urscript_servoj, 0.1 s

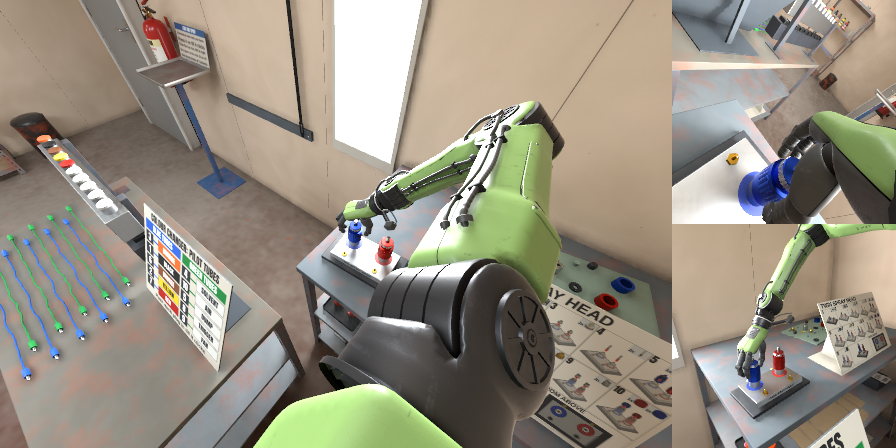R joints -53 92 90 8 72, 367 -505 940, 4 -9 -100, 94 35 0, 57, tips 15 11 124, 24 83 125, 6 83 126, -10 40 66. Torso joints 836. Base. Head -52 50. Camera 97 -61 1587, 40 -51 -77, -79 -61 0
servoj([-0.9250, 1.6021, 1.5716, 0.1392, 1.2642])
rq_move(103)
set_thumb([0.015, 0.011, 0.124])
set_index([0.024, 0.083, 0.125])
set_middle([0.006, 0.083, 0.126])
set_ring([-0.010, 0.040, 0.066])
set_torso([0.836])
set_base([0.000, 0.000, 0.0000])
set_head([-0.9089, 0.8729])

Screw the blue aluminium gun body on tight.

servoj([-0.9246, 1.6014, 1.5721, 0.1380, 1.2653])
rq_move(128)
set_thumb([0.015, 0.016, 0.124])
set_index([0.024, 0.078, 0.125])
set_middle([0.007, 0.078, 0.126])
set_ring([-0.010, 0.040, 0.065])
set_base([0.000, 0.000, 0.0003])
